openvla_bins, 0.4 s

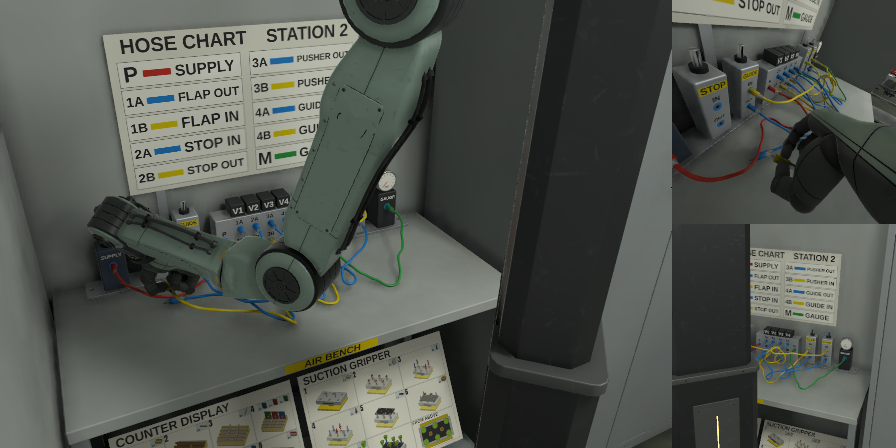R -338 137 1181, -26 77 59, 78 -19 59, 0, tips 25 44 128, 27 68 130, 8 54 76, -14 52 67. Base. Camera 733, 0 -89 -46

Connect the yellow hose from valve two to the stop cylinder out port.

128 136 133 128 128 128 0 128 128 128 128 128 128 128 128 128 128 128 128 128 128 128
